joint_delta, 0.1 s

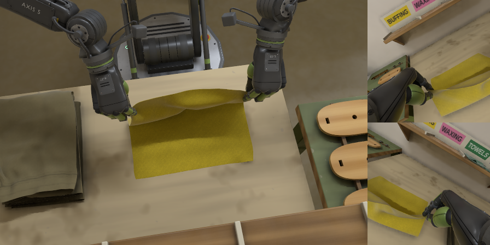R joints 97 45 -106 104 56 -52 78, 560 -138 125, 5 20 -98, 100 1 5, 0, tips 10 46 123, 22 46 124, 7 45 63, -10 43 56, -22 41 51. L joints 96 46 -103 105 56 -53 77, 558 145 127, 5 -21 -98, -100 0 -5, 0, tips 11 -42 124, 20 -51 126, 6 -45 63, -10 -43 56, -22 -42 51. Torso joints 385. Base. Camera 923 -66 931, -37 6 -93, 14 99 0

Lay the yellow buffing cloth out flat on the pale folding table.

R493448503374635513384500t506510497i498490495m500500500r500500500l501499501 L513445481383630514406501t505486495i500514494m500500500r500500500l500500500 T495 B500500500
